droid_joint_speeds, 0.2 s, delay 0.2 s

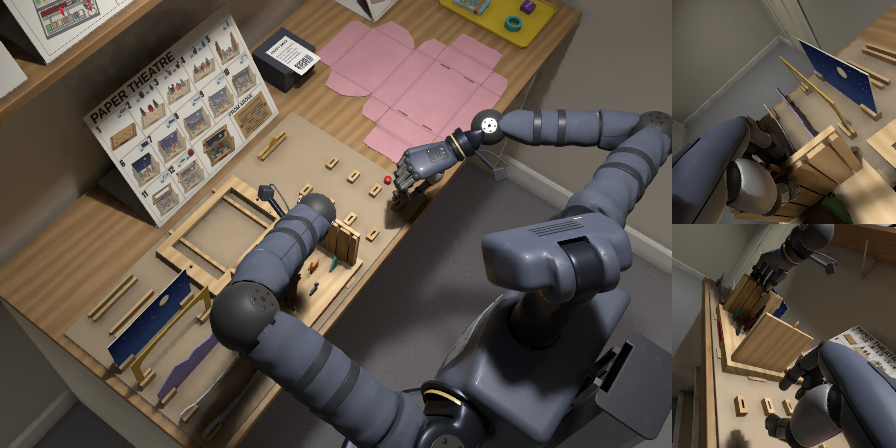R joints 107 97 -122 124 135 -33 -67, 400 -262 946, 20 37 -91, 44 79 42, 17, tips 14 24 124, 15 69 126, 6 43 74, -10 40 66, -21 39 60. L joints 116 10 -122 101 101 -96 165, 480 106 960, 4 1 -100, -10 -100 -1, 9, tips 15 -34 125, 21 -59 125, 4 -57 126, -12 -57 122, -27 -55 109. Torso joints 662. Base. Camera 83 539 2194, 27 -45 -85, -80 -60 7

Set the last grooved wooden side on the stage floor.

[0.00, 0.01, 0.00, 0.00, 0.00, -0.01, 0.00, 0.82, 0.000, 0.000, 0.000, 0.000, 0.000, 0.000, 0.000, 0.000, 0.000, 0.000, 0.000, 0.000, 0.000, 0.000, 0.000, 0.00, -0.01, 0.01, 0.00, 0.01, 0.00, 0.01, 0.85, 0.001, 0.026, 0.005, -0.001, -0.022, 0.003, -0.001, -0.019, 0.002, 0.000, -0.017, 0.001, -0.001, -0.020, 0.001, 0.000, 0.000, 0.000, 0.00]
